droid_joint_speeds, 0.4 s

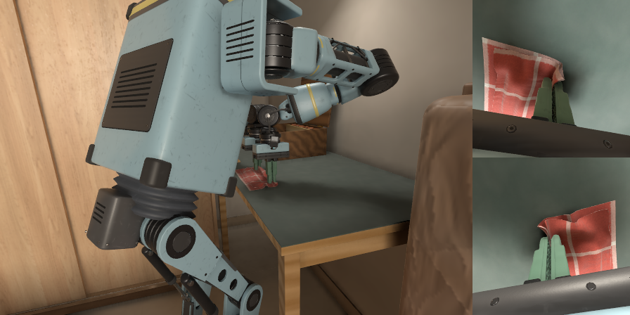R joints 108 27 -122 138 -115 73 61, 234 -127 794, -8 -6 -99, -82 57 3, 3. L joints 87 15 -92 113 64 -93 -27, 330 5 793, -3 2 -100, 82 -57 -3, 2. Torso joints 425. Base. Camera -419 -574 1073, 71 66 -24, 67 -74 -6

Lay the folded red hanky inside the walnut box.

[0.12, 0.07, 0.09, 0.03, 0.18, 0.02, -0.10, 0.95, 0.07, -0.01, 0.07, 0.00, 0.08, -0.06, -0.01, 1.00, 0.001, 0.000, 0.000, 0.000]
